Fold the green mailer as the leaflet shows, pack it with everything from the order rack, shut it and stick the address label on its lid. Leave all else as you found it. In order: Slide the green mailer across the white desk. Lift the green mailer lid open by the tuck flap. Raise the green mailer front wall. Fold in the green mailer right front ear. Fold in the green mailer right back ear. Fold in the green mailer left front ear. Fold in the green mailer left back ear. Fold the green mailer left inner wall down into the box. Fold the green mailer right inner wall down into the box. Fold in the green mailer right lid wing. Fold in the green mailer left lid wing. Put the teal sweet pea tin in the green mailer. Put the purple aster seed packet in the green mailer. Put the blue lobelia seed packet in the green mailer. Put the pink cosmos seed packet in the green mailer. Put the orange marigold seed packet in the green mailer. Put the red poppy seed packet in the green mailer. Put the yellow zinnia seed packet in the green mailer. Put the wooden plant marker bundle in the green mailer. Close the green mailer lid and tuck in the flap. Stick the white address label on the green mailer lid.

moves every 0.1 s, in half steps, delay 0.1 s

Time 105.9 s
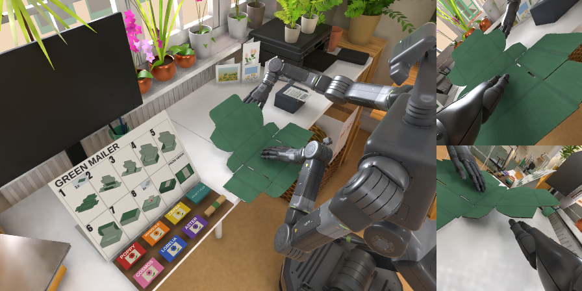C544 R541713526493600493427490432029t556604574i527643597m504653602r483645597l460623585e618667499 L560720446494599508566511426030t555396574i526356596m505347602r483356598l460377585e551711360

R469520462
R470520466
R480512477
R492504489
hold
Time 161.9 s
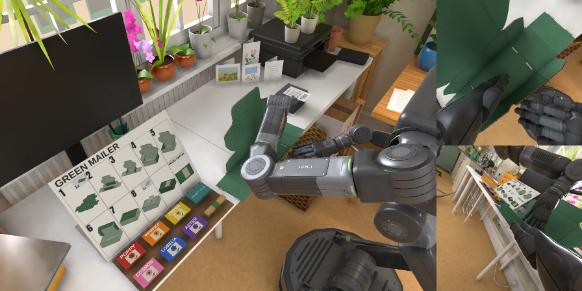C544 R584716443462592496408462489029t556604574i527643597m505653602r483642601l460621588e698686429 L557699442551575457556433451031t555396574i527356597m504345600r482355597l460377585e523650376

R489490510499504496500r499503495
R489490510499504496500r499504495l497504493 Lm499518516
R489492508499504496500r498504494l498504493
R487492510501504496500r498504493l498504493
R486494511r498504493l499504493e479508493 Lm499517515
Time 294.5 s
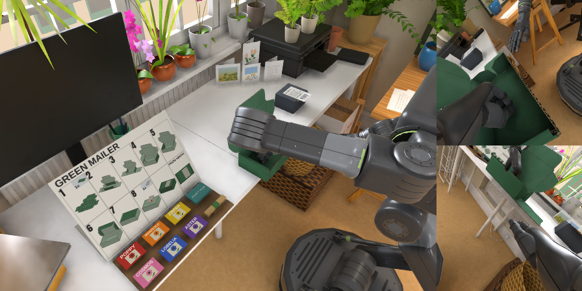C544 R622731470481598504405480522029t556604574i527643597m504653602r483645597l460623585e723652464 L537712448496600495435494424000t514444617i521452622m504449622r488442621l472439609e514610377

hold
hold
R484494523502494500500 Lr500499501
R469488546502490500500
R462488553
R466494538
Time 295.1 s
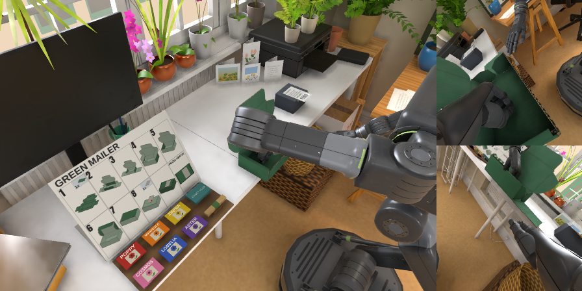C544 R618730475480598505404480518029t556604574i527643597m504653602r483645597l460623585e721651469 L537712448496600495435494424000t514444617i521452622m504449622r487441621l472439609e514610378

R469498523 Lr501498501
R475498520 L497510496
R482492513
R491486506
R496478501 L497512496
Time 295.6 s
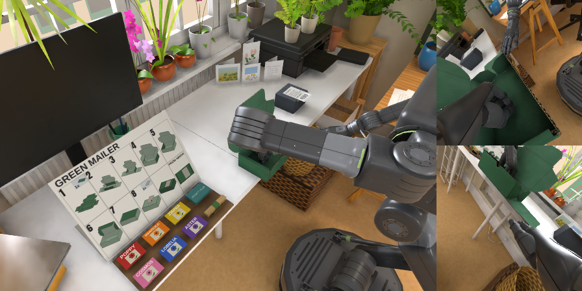C544 R613729480481598504404480518029t556604574i527643597m504653602r483645597l460623585e715651477 L537712448496600495435494424000t514444617i521452622m504449622r488441621l472439609e514609378

R500472500
R500464500 Lr499498501
R498462500
R494458501
R490456500
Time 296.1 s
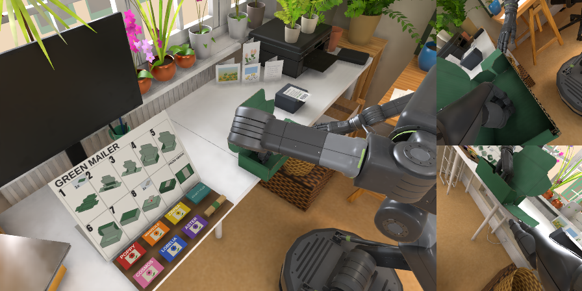C544 R613721480481598504404480518029t556604574i527643597m505653603r483645597l460623585e716645479 L537712448496600495435494424000t514444617i521452622m504449622r488441621l472439609e514610377

R489456496
R489456494
R486454488
R483452485m499502498
R480452479m499502497
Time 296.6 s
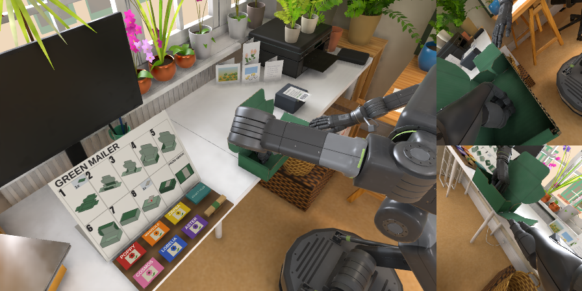C544 R610711478481598504404480518029t556604574i527643597m504652603r483645597l460623585e716641483 L537712448496600495435494424000t514444617i521452622m504449622r487441621l472439609e514610377

R476454478
R473456472m500502497
R471462470m500502498 Lr500497502
R470464464
R466466465
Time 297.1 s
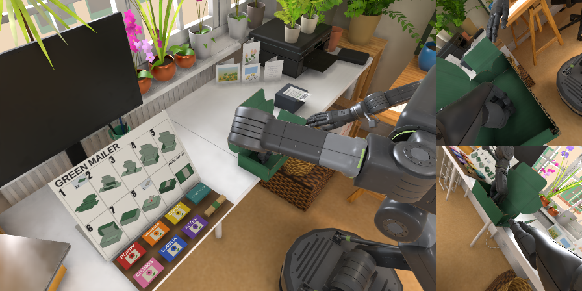C544 R605701472481598504404480518029t556604574i527643597m503653602r483645597l460623585e713644483 L537712448496600495435494424000t514444617i521452622m504449622r488441622l472439609e514610377

R465470461m502502498 L497512496
R463476461
R465484461
R468490465
R470494468
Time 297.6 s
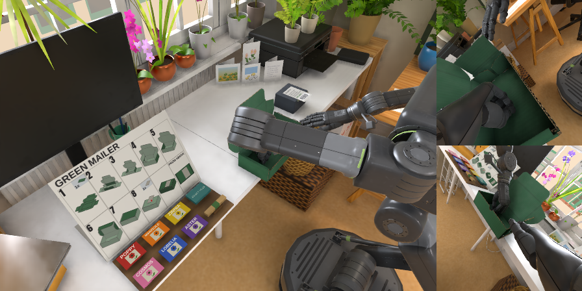C544 R598696464481598504404480518030t556604574i527643597m504654601r483645597l460623585e707655481 L537712448496600495435494424000t514444617i521452622m504449622r488441622l472439609e514610377

R471496470 Lr499497501
R473498472m502500499
R475502474
R478506475m502500500
R480510477m503500501
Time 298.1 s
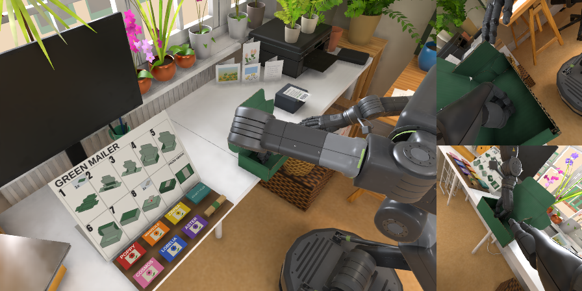C544 R592696457480598504404480519030t556604574i527643597m503654601r483645597l460623585e700666477 L537712448496600495435494424000t514444617i521452622m504449622r487441622l472439609e514610377

R482514479e478528489 Lr500496501
R483516481
R483518485m504501499
R486516486m504501498
R488516490m504501498
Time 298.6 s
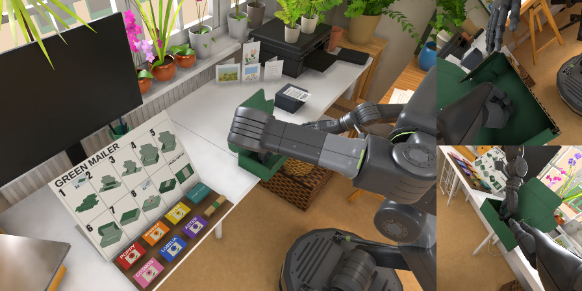C544 R588700453480598504404479519030t556604574i527643597m504655601r483645597l460623585e694673472 L537712448496600495435494424000t514444617i521452622m504449622r488441621l472439609e514610377

R493512493
R495508497m504498502
hold
Lr499498502
hold
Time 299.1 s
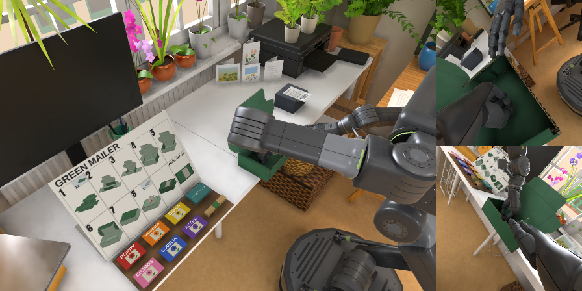C544 R587701452480598504404479519030t556604574i527643597m505655599r483645597l460623585e694674471 L537712448496600495435494424000t514444617i521452622m504449622r487441622l472439609e514610377

hold
R503496504500498498500m502498503
R507492507 Lr500497501
R514486514m502497504
R520482521m502496505
R525480530m501496505
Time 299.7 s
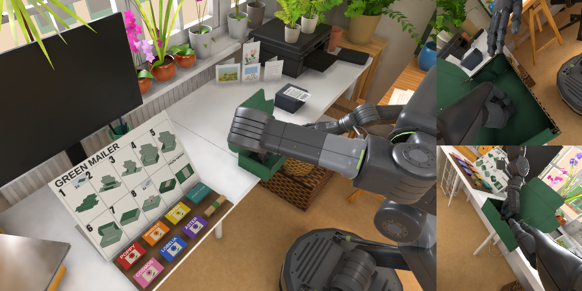C544 R589700454480598504404480518030t556604574i527643597m506655600r483645597l460623585e696671474 L537712448496600496435494424000t514444617i521452622m504449622r488441622l472439609e514610377

R528482536
R533490541m500498502
R535498543500498498500m499497503
R536506547500494498500m499499501
R533512551500488500500m499500500
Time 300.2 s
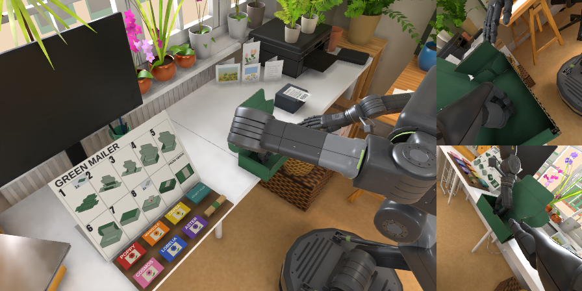C544 R597697462481598504403480517028t556604574i527643597m506651605r483645597l460623585e706656481 L537712448496600495435494424000t514444617i521452622m504449622r488441622l472439609e514610377

R534516557500478500500m499502498
R532516560500472500500m499502497
R532514562500468498500
R530510560498468500500
R520504547500478500500m500501499
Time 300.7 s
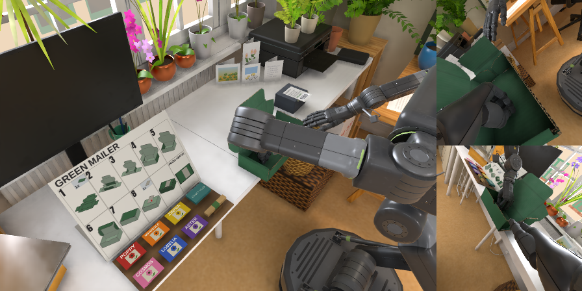C544 R605701474481598501402481500029t556604574i527643597m504652603r483645597l460623585e711635490 L537712448496600495435494424000t514444617i521452622m504449622r488441622l472439609e514610377

hold
R501498504
Lr499498501
hold
hold
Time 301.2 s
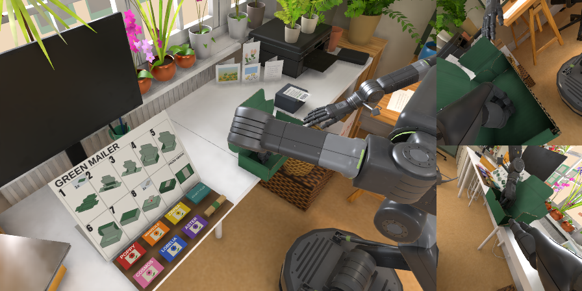C544 R608701480480598499402480491029t556604574i527643597m504653602r483645597l460623585e711627493 L537712448496600495435494424000t514444617i521452622m504449622r487441622l472439609e514610377

Rt514488507i499494507m500496504r500499501 Lr500498501
Rt523461525i497484516m500484514r501492508l501498503
Rt509432541i495475521m500474519r503481516l504496506
Rt470413543i496475517m500463517r504472519l507490511
Rt444426527i497478511m500472510r504474514l510484514
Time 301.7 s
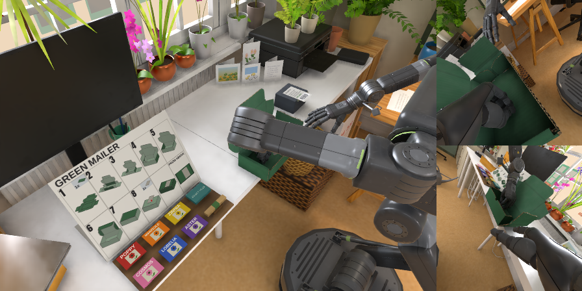C544 R608701480480598499402480491059t575553607i523623616m504632619r485631610l463620589e711627493 L537712448496600495435494424000t514444617i521452622m504449622r487441622l472439609e514610377

Rt450455509i499487506m500483504r502482508
Rt472475498m500492501r501491503
Rm500496500l501497502
Rt495494498
R496498501500498500500t497502500i500496501m500498500r500497500l501499501
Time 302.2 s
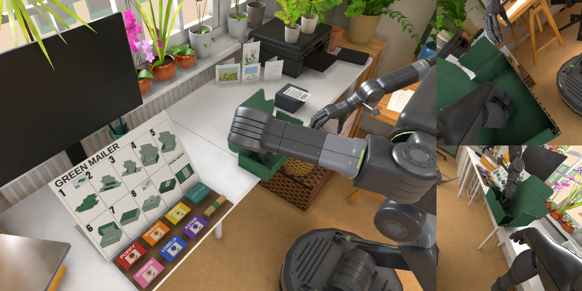C544 R608701480480598499402480491096t517488623i521606624m504606625r488607621l471604602e711627493 L537712448496600495435494424000t514444617i521452622m504449622r487441622l472439609e514610377

R485494507498490502500i500495502m500499500r500495500l501497502
R472488517497482507500i500498501m500496500
R462480525496476511500t500505500i500496500m500495500r500496500
R454474528496472513500t500504501i500496500m500495500r500496500l500497502
R448472529496468513500t500507500i500494499m500495500r500494500l500496502
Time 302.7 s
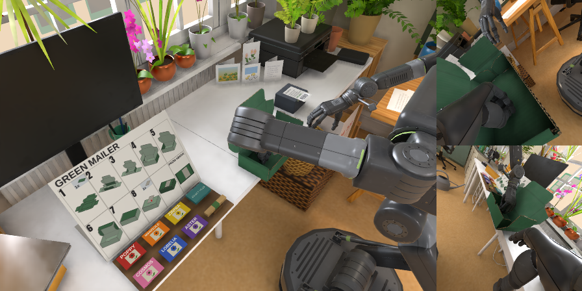C544 R603699484476597494405476480091t515494624i521599626m504601625r488601621l472601604e708628494 L537712448496600495435494424000t514444617i521452622m504449622r487441622l472439609e514610377

R445470525496466515500t500505500i500497498m500495500r500494500
R445470523494466515500t500504500i500496498m500495500r500494500l500495502 Lr501498501
R447474521494468515500t500504500i500499499m500495500r500494500l500498501
R450478518494468513500t500506500i500495500m500495500r500494500l500496502
R455486511494468511500m500495500r500495500l501494502 Lr500498501
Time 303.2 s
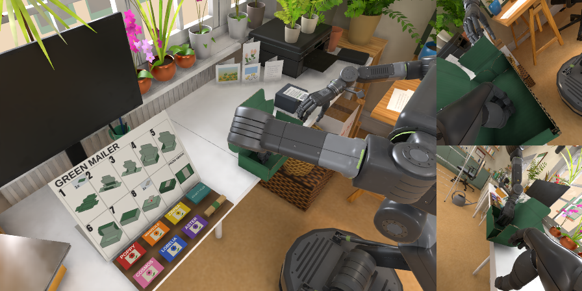C544 R590692489468593483417464457076t515502624i521592625m504594625r488592621l472596607e699640496 L537712448496600495435494424000t514444617i521452622m504449622r488441622l472439609e514610377

R459494509494466511500t500505500i500494500m500495500r500494500l501492502
R459498507491466510500t500504500i500496500m500495500l500496501
R461500507491466510500t500505500i500494500m500495500r500495500l500495500 Lr499498501
R461500507491466510500t500505500i500496500m500495500
R464500502493472509500t500502500i500499500m499500500
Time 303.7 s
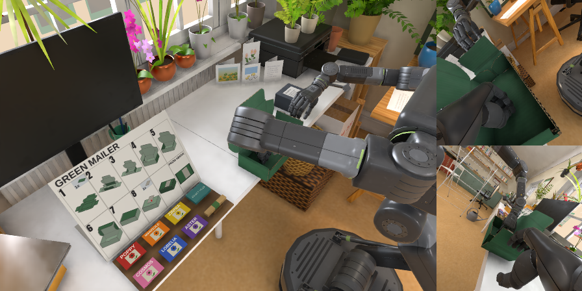C544 R581691491467589468436454439060t515509624i521583625m505586625r488584621l473586609e683652497 L537712448496600495435494424000t514444617i521452622m504449622r488441622l472439609e514610377

R468498491497484505500t501513499i500493500m500497500
R472494476t500501500i500499500m499500500
R472490468m500497500
R469488462500500500500i500503500
R467490463e482502501
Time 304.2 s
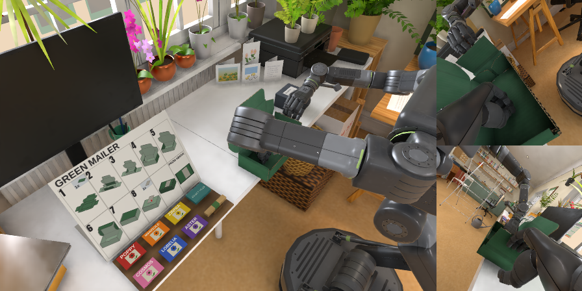C544 R573690486468587463444451434054t515513624i521581625m504582625r488583621l473584609e671656497 L537712448496600495435494424000t514444617i521452622m504449622r488441622l472439609e514610377

R466494463
R466498463
R467502461
R467508461
R470510464
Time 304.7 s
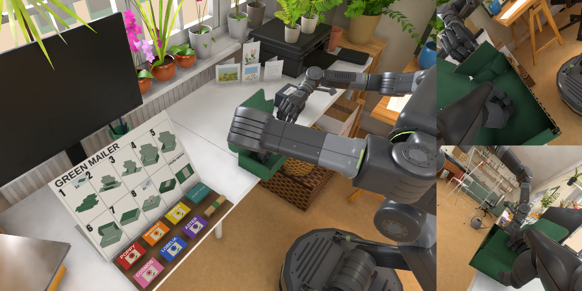C544 R565690477468587462444450434054t515512624i521581625m504581625r488583621l473584609e666658496 L537712448496600495435494424000t514444617i521452622m504449622r488441622l472439609e514610377

R472516468
R477520473498500502500t500498500i500503500m500502500r500501500l500501500
R484528478495500505500
R487530484t500501500i500502500m500499500r500499500l500499500
R490528487502500498500t500501500l500499500
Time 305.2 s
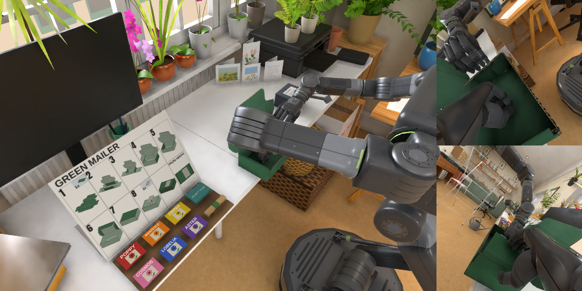C544 R561695472466585460445447435057t515511624i521583625m504582625r488583621l473585609e662663493 L537712448496600495435494424000t514444617i521452622m504449622r488441622l472439609e514610377

R490520487511500490500t500502500i500499500m500500501
R492516489518500485500t500501500i500498500m500500501e488480514
R492514491521500482500i500499500r500499500l500499500
R495514495521500482500t500508500i500496500m500498500r500495500l500495500
R495514495519500483500
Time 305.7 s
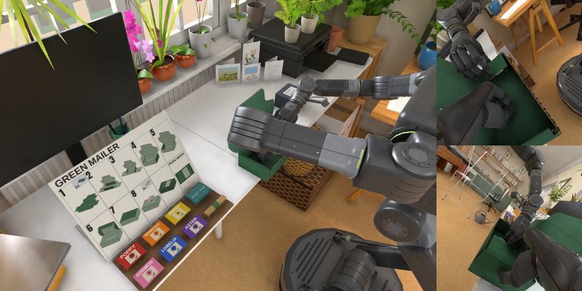C544 R559699470476593471440462429053t515513624i521581625m504581625r488580621l473582609e659659495 L537712448496600495435494424000t514444617i521452622m504449622r488441622l472439609e514610377

R495512497520500485500t500508500m500497500r500495500l500495500
R495514497518500485500i500498500m500496499r500497500
R498514498516500487500i500498500
R500514500512500488500t500506499i500497500m500496499r500497500l500498500
R500514500511500490500t501506499i500497500m500496500l500497500
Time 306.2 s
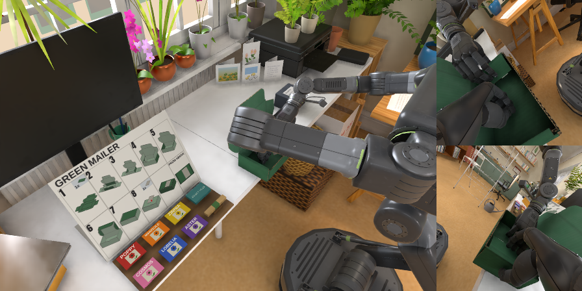C544 R559702470486598485437479425045t515518624i521577625m504579625r488575621l473577609e655656497 L537712448496600495435494424000t514444617i521452622m504449622r488441622l472439609e514610377

R500514502511500490500i500497500m500495500r500497500
R500514502511500492500t500505500i500497500l500498500
R502512502509500492500t500505500i500497500m500497500r500498500l500498500
R502512502505500493500t500505500i500496500m500497500r500497500l500497500
R502512502505500495500t500505499i500496499m500496500r500499500l500497500
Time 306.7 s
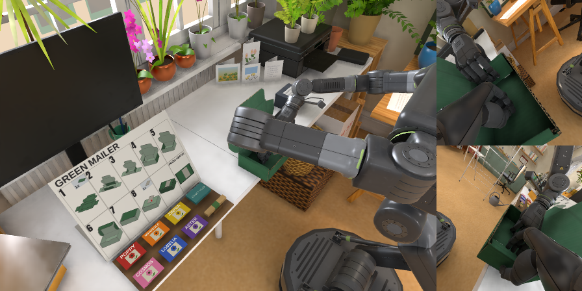C544 R560705471493599492436489424036t515523624i521573625m504574625r488571621l472573609e653655498 L537712448496600495435494424000t514444617i521452622m504449622r488441622l472439609e514610377

R503512504507500495500t500505499i500496499l500497500
R505510503507500495500m500497500r500499500
R505508503505500493500t500505499i500497500r499500500l500498500
R505506503505500495500t500505499i500496500m500497500
R503506504505500495500t501506500i500496500m500497500r500499500l500498500
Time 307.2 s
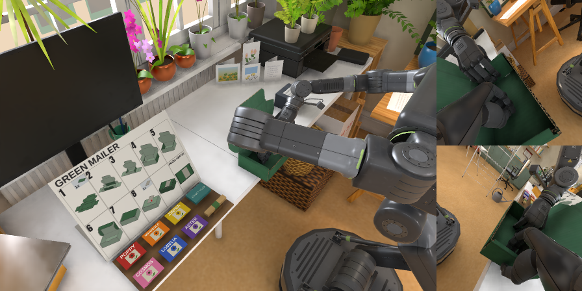C544 R561707472497600497435495424026t515528623i521569625m504570625r487570621l472569609e652654498 L537712448496600495435494424000t514444617i521452622m504449622r488441622l472439609e514610377

R502506502505500495500t501506499i500495499m500496499
R502506502505500493500t501507499i500494499m500496499l500498500
R502504502505500495500t500508498i500494499m500496499r500499500l500497500
R503504504t500508498i500494499m500496499
R503506506t501510498i500493499m500495500r500499500
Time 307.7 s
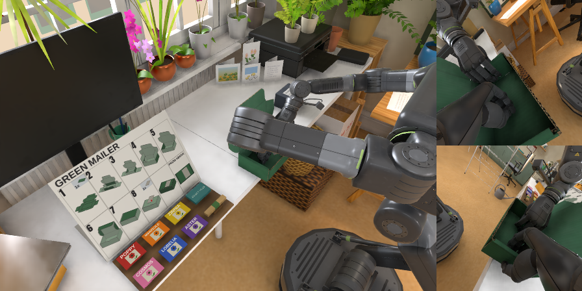C544 R561708473500600500435500424020t515531623i521566624m504567624r488569621l472566609e651654498 L537712448496600495435494424000t514444617i521452622m504449622r488441622l472439609e514610377

Rt501511497i500492498m500495499r500499500 Lr499498501
Rt501512497i499491498m500494499r500499500
Rt501512496r500498500
Rt501513495i499490497m500494498
Rt501514495m500493498r500498500
Rt501516495i500489497r500498500
hold
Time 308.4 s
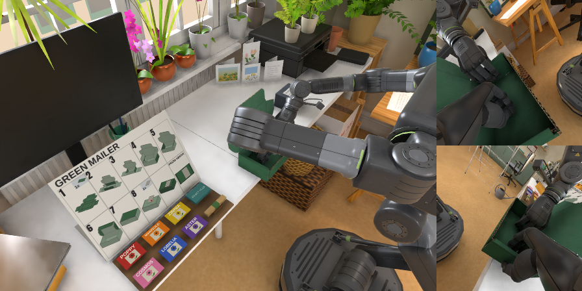C544 R561708473500600500435500424019t515532623i521566624m504566625r487566621l472565609e651654498 L537712448496600495435494424000t514444617i521452622m504449622r487441622l472439609e514610377

Rt501518494i500488497r500497499
Lr500498501
Rt501520492i499487496m501492497
hold
Rt502522492i499486496
R503506504
Rt502523490i500485495m500491497r500497499
R503504504t502524490
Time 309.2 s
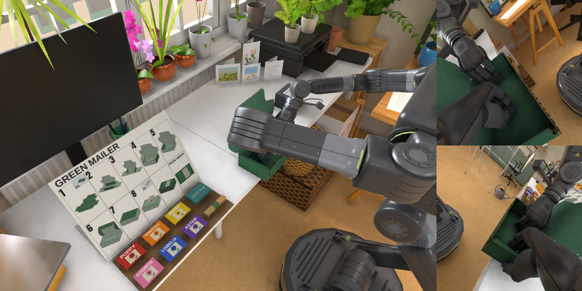C544 R561708473500600500435500424018t515533623i521566624m504566624r487566621l472565609e651654498 L537712448496600495435494424000t514444617i521452622m504449622r487441622l472439609e514610377

R505502503t502525489i500484495r501496499
R505500503 Lr501498501
R503500504t502527489i499483495m500490497
R502498502t503529488i499481494m500488497l500497500
Rt503530486i499481493m500488496r500496499
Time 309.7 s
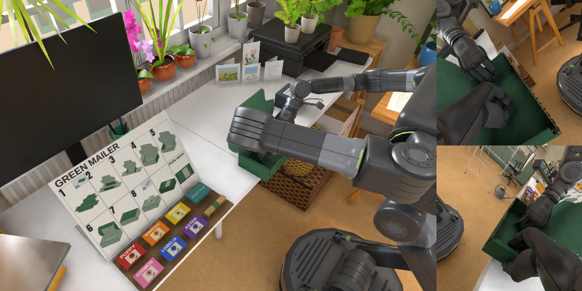C544 R562708473500600500435500424015t515534623i521564624m504565624r488565621l472565609e651654498 L537712448496600495435494424000t514444617i521452622m504449622r488441622l472439609e514609377

Rt503531485i499480493m501488496r500496499l500496500
Rt503531485i499481493m501489496r500496499 L499510494r499497501
Rt504528486i499483494r500498500l500497500
R497496496t504529485i498481492m500490496r500498500
Rt504531483i498480491m500489496l500498500
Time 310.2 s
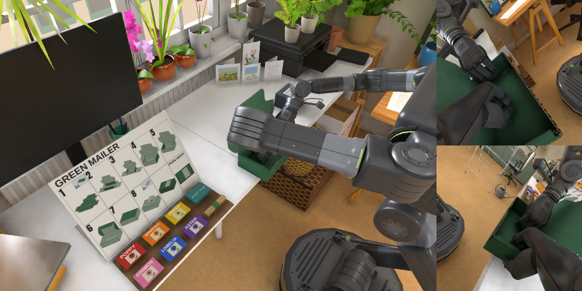C544 R562708474500600501435501424004t515540622i522558624m504559624r488560620l472560609e652653498 L537712448496600495435494424000t514444617i521452622m504449622r488441621l472439609e514609377

Rt504533482i499479491r500497499l501498500 L499512496
Rt505534481i500479490m501488495
hold
hold
hold
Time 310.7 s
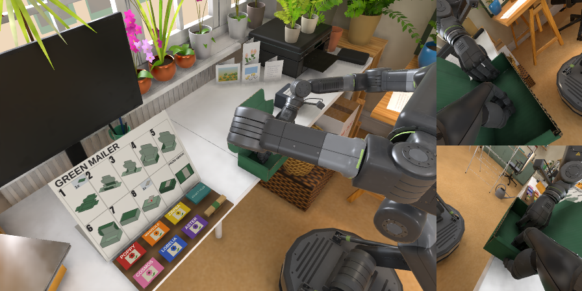C544 R562708473500600501435501424003t514539622i517557624m504558624r488559620l472559609e652653498 L537712448496600495435494424000t514444617i521452622m504449622r488441621l472439609e514610377

R498500500l500498499
R498504500
R498506498
R498508498
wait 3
R498506498t503519492i502489496m500494497r500499500l500499500
R498504498t500501500i499500500m500499500r500499500l499500500
Rt500499500i500501500m500501500r500501500l500501500
Rt500499500i499502500m500502500r500502500l500502500
Rt500499499i500502500m500503500r500503500l500503500
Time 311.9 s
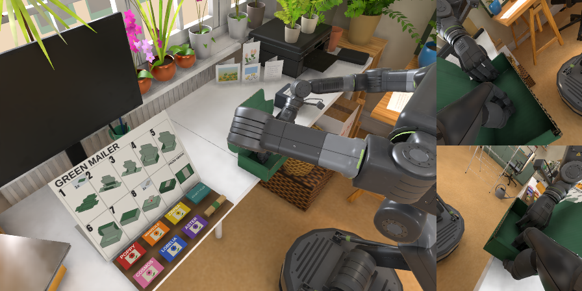C544 R562708473500600501435501424007t514536623i517558624m504559624r488559620l472559609e651654498 L537712448496600495435494424000t514444617i521452622m504449622r488441621l472439609e514610377

Rt500499499i499503500m500503500r500504500l500503500
Rt501494501i501505501m500504501r500505501l500508500
Rt501492502m500504501 Lr499498502
Ri503504501l501505500
Rt500498501i502501501r500500501l501501500
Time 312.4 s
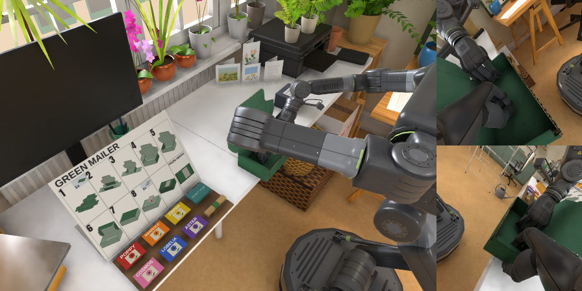C544 R562709473500600501435501424018t515530624i517563624m504564625r488565621l472567609e651654498 L537712448496600495435494424000t514444617i521452622m504449622r488441622l472439609e514610377

R500504500t500501500i503501501 L499512494
R500508500t500504500i502499500m500497500r500499500l500498500 Lr499497501
Rt500506500i502495500m500495500r500495500l500496500
R500502500l500496500
Rt500505500i500495500m500495500r500495500l500496500
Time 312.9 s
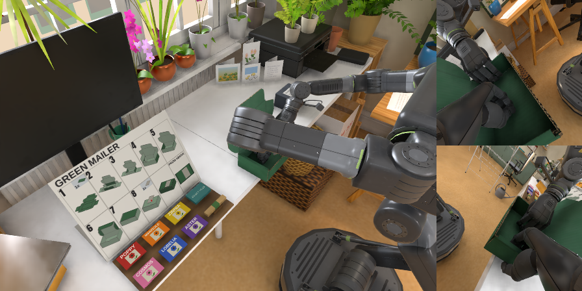C544 R562710473500600501435501424016t515531624i521563625m504562625r488564621l473566609e651654498 L537712448496600496435494424000t514444617i521452622m504449622r487441622l472439609e514610377

Rt501504499m500499500r500496500l500495500 Lr500497501
Rt502516494i499492497m500496498r500495500l500493500
Rt503523490i499488495m500494497
Rt503523490i499488495m500494497r500496498
Rt504528486i499485493m501492496r501493497
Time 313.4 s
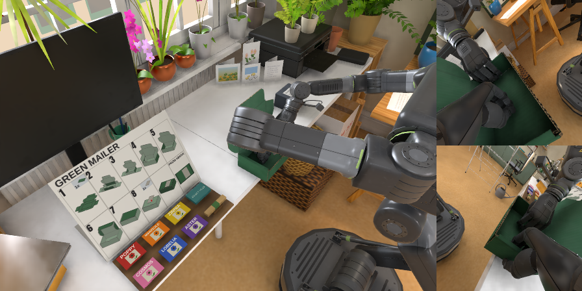C544 R562710473500600501435501424005t515538623i521557625m504558625r488558622l473558609e652654498 L537712448496600495435494424000t514444617i521452622m504449622r487441622l472439609e514610377

Rt505536479i499481490m501490495
Rt505537478i500480490l501498499
Rt506538478i501479490m500489495
hold
Lr500497501
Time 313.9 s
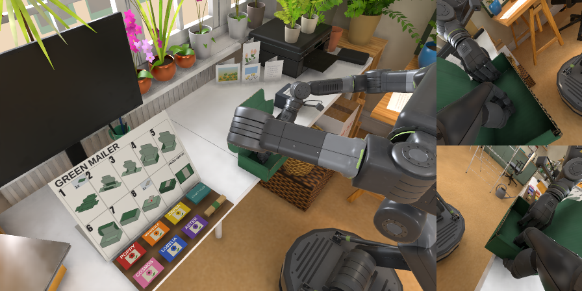C544 R562710473500600501436501423003t515539623i520557624m504557624r488557622l473557609e651654498 L537712448496600495435494424000t514444617i521452622m504449622r487441622l472439609e514609377

Rl500499500
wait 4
R499496496
hold
hold
hold
Rt502521491i500490496m501495498r500496499 Lr500497502
Rt500501500i500499500m500499500r500499500l500501500
Rt500499500i500501500m500501500r500501500
Rt500499500i500502500m500502500r500502500l500502500
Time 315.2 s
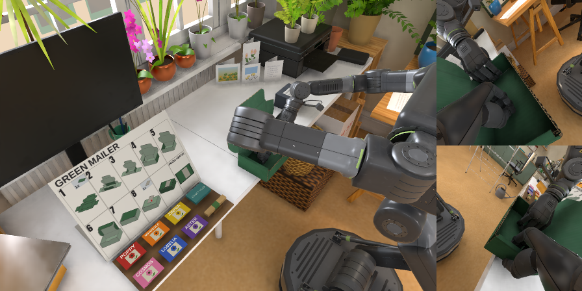C544 R562710473500600500435501424007t515536624i521558625m504558625r488558622l473558609e651654498 L537712448496600495435494424000t514444617i521452622m504449622r488441622l472439609e514609377

Rt500500499i500502500m500503500r500503500l500503500
Rt500500499i500502500m500502500
R500488500t500494499i500506500m500505500r500507500l500507500
R502470500t500493500l500507500
R500444500t500492501i500506501m500505501r500506500l500507500e501472516 Lr500496501
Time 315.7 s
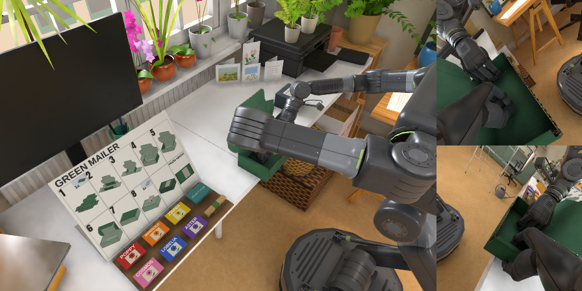C544 R562708473500600500435500424018t515530623i521564624m504563625r488565622l473566609e652654498 L537712448496600496435494424000t514444617i521452622m504448622r488441622l472439609e514609377

R500422498t500496501m500504501
R500412498500506500500t500497501i500503501r500502500l500503500
R502418498500516500500m500502500
R504432499500526498500m500502500r500501500
R504444499500534498500i500501500
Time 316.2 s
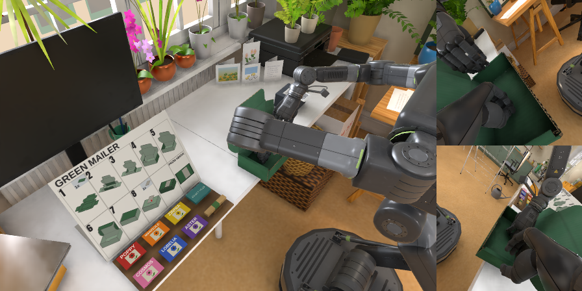C544 R562691473500600501431501428027t515525624i521568626m504568626r488568622l473570609e653647502 L537712448496600495435494424000t514444617i521452622m504448622r488441622l472439609e514609377

R504450501500538500500t500499500r500501500l499501500
R506454499500542500500 Lr499497501
R506454499500540500500i500501500m500501500r500501500l500501500
R506452499500540500500l500501500
R506450499500540500500t500499500i500501500
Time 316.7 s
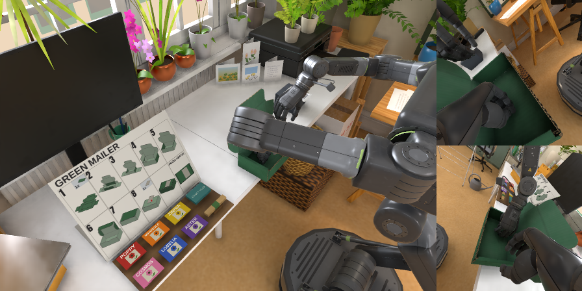C544 R563680473501600501412501453030t515524624i521569626m504569626r488570622l473571609e658643504 L537712448496600495435494424000t514444617i521452622m504448622r487440622l472439609e514610377

R506450499500542500500
R495452497500542500500i500501500m500501500r500501499l500501500 Lr500498501
R479448497500542500500
R463446498500540500500t500499500i500501500r500502500l500501500e452480504
R458444501500540500500
